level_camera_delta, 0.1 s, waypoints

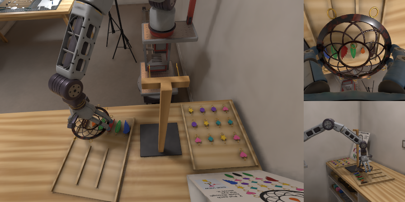R -295 626 303, -2 100 -4, -99 -2 16, 126, tips 18 -89 137, 18 88 137, -18 89 137, -18 -90 136. Base. Camera 1551, -2 83 56, 100 2 0

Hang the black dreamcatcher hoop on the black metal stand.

R516487497488506506500t499511505i501480509m501483508r501521509 B500500500
